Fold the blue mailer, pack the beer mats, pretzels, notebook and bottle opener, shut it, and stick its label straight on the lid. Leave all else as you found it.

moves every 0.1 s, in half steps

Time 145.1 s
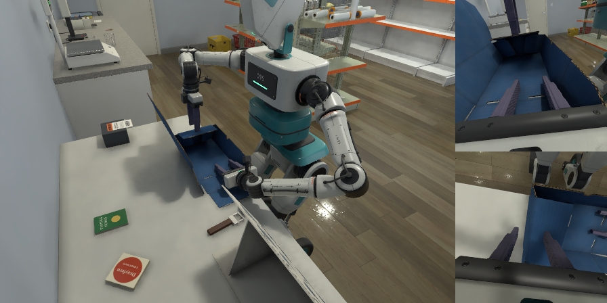C536 R460665523500600497546497411060e449607599 L492685481456528585589501546054e587638400

R502548488
hold
R501548489
R496504495501500498503 L496504495501500498500
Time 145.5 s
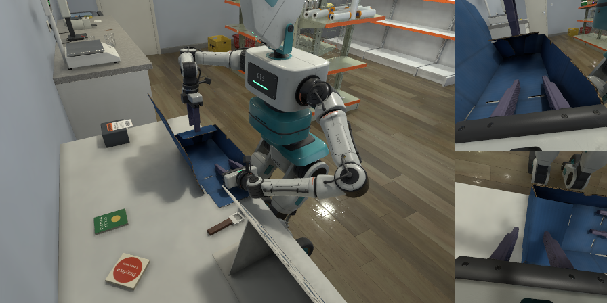C536 R460665523501600496546497411059e449607599 L492685481456528585589500546054e587638400

R496504495501500498503
R495506497
R498506504504502505500
R498506504503502504497 L497504501
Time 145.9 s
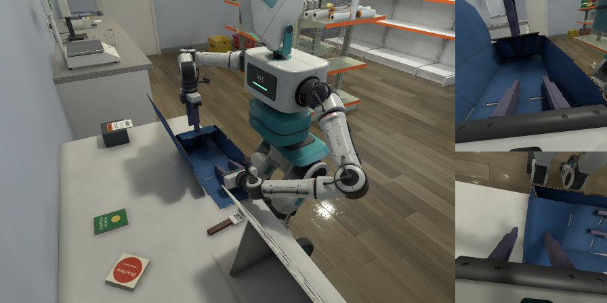C536 R459664522502600496546495411062e449607599 L492684481456527585589500546054e587639400

L497504501498500499500
L500508500
L501514498
R499508502 L501518498
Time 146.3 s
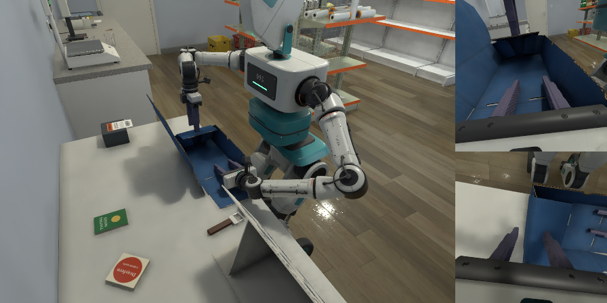C536 R459664522501600495546495411059e449607599 L491685481456527586589500546054e587639400

L502522496
hold
L502524496
L502526496
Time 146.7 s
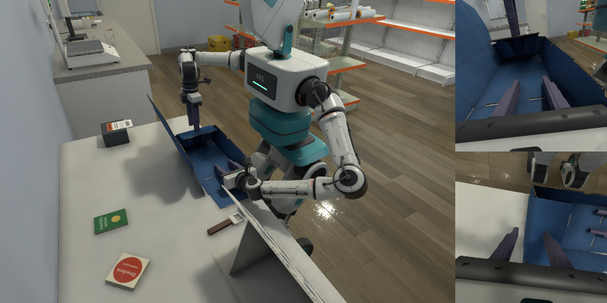C536 R459664522501600495545496411059e449607599 L491685481456526586589500546054e587639400

hold
hold
hold
R495506504 L498526499
R491506509 L494528503
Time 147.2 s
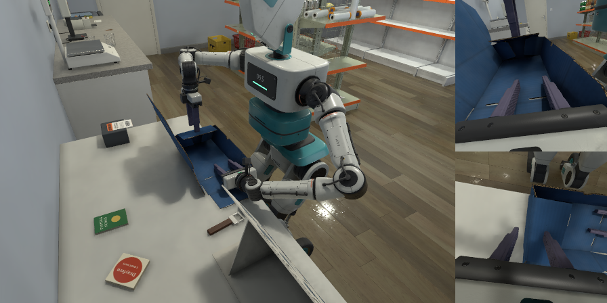C536 R459664522501600495545495411059e449607599 L491685482456525586589500546054e587640400

R484506512 L491526509
R480508516 L488526509
R477508517504500502500 L485528510
R473510520 L484528512
